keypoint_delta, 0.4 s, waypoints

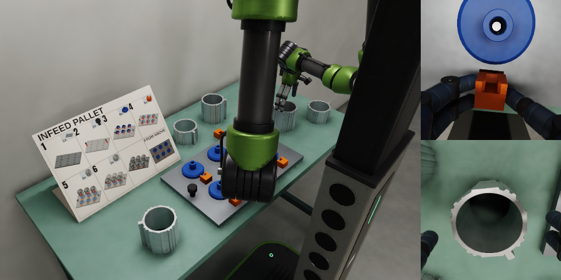R 310 735 1182, 0 100 0, -59 0 -81, 114, tips 0 -66 145, 12 65 147, -12 65 147. L 169 808 825, -1 100 0, 70 0 71, 25, tips 0 21 144, 12 -21 146, -12 -21 146. Base. Camera 864, 0 62 78, 100 0 0

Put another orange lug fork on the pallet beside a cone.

R500500500t500500500i500500500m500500500 L501518499490499490511499511t500487496i500513496m500512497 B500500500
